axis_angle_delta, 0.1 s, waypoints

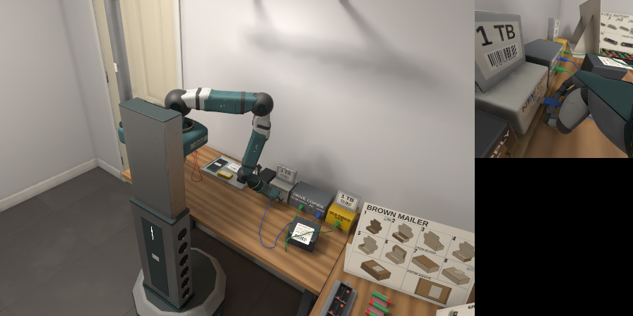R 323 -387 35, 55 -7 -83, -11 -99 1, 5, tips 17 32 107, 18 60 108, 7 45 65. Base. Camera -777 -797 1005, 72 43 -54, 54 -84 6

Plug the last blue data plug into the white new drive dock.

position: 0.2 0.0 0.0; rotation: -0.31 0.46 -0.83 0.2; gripper: 0.0; thumb: 0.0 0.2 -0.2; index: 0.0 -0.5 -0.2; middle: 0.0 0.0 0.0
base: 0.0 0.0 0.0
